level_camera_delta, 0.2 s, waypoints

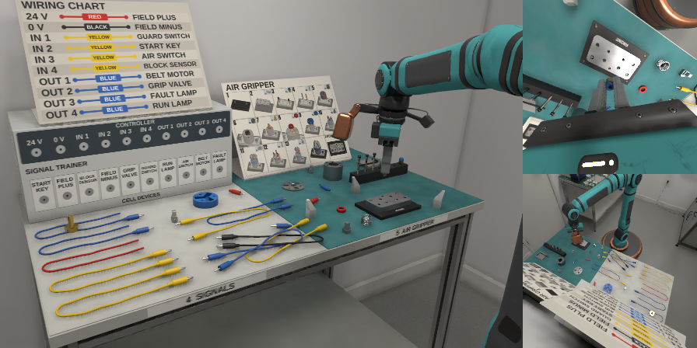R 328 379 1079, 0 100 0, -32 0 -95, 13. Base. Camera 485, 1 35 94, 100 -2 0

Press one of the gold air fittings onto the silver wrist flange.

R481530453500511501493
